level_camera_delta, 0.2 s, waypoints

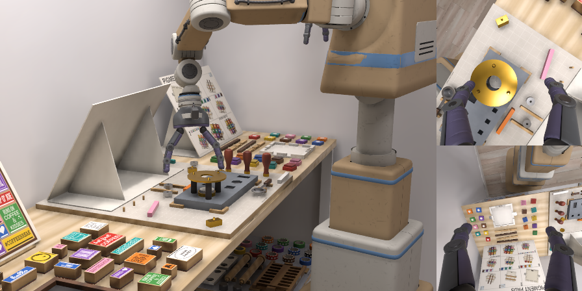R 317 139 2068, 0 100 0, -56 0 -83, 126, tips 0 -74 146, 0 74 147. L -58 423 1551, 8 95 -30, -97 1 -23, 124, tips 0 71 147, 0 -70 147. Base. Camera 540, 0 23 97, 100 -1 0

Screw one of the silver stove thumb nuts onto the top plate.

R500500500500500500500 L495490505501481506479t500489500i500512500 B500500500
